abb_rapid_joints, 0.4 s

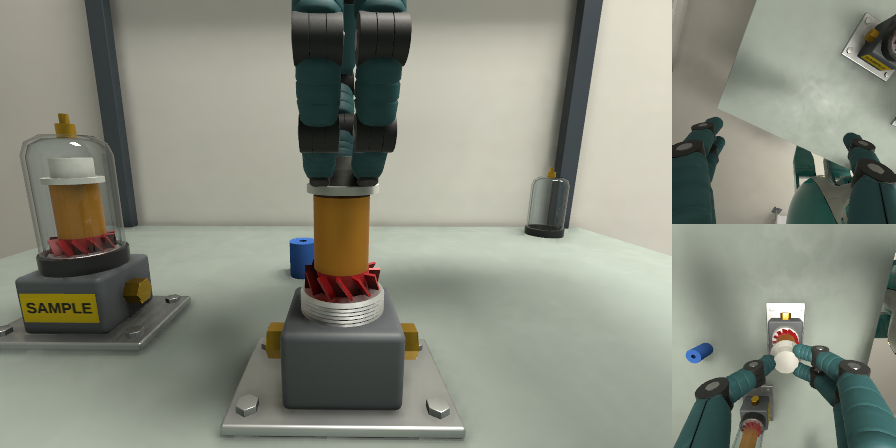R joints 130 68 -79 132 -66 84 112, 343 -111 136, 0 0 -100, -93 36 0, 17, tips 0 -17 144, 12 17 146, -12 16 146. L joints 121 89 -71 132 -65 92 -18, 361 222 153, 0 0 -100, 0 -100 0, 126, tips 0 75 145, 12 -74 147, -12 -74 147. Torso joints 404. Base. Head -24 12. Camera 184 -37 135, 89 -40 -21, -41 -91 0
T_ROB_R: MoveAbsJ [130.0,67.8,-79.5,131.7,-66.5,84.2,112.4], vmax, fine, tool0;
T_ROB_R: g_MoveTo 16.7;
T_ROB_R: Set_thumb [0.0,-17.0,144.3];
T_ROB_R: Set_index [11.5,17.4,145.7];
T_ROB_R: Set_middle [-11.5,16.3,145.9];
T_ROB_L: MoveAbsJ [120.7,88.5,-71.4,131.8,-65.1,92.3,-18.3], vmax, fine, tool0;
T_ROB_L: g_MoveTo 126.1;
T_ROB_L: Set_thumb [0.0,75.1,145.4];
T_ROB_L: Set_index [11.5,-74.1,146.5];
T_ROB_L: Set_middle [-11.5,-74.1,146.5];
Set_torso [403.9];
Set_base [0.0,0.0,0.0];
Set_head [-23.9,12.1];

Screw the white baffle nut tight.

T_ROB_R: MoveAbsJ [134.4,68.5,-84.7,131.9,-65.2,81.4,154.8], vmax, fine, tool0;
T_ROB_R: g_MoveTo 1.7;
T_ROB_R: Set_thumb [0.0,3.7,134.4];
T_ROB_R: Set_index [11.5,1.2,139.4];
T_ROB_R: Set_middle [-11.5,-0.4,138.6];
T_ROB_L: MoveAbsJ [120.8,88.5,-71.3,131.8,-65.1,92.4,-18.2], vmax, fine, tool0;
Set_base [-0.1,0.0,0.0];
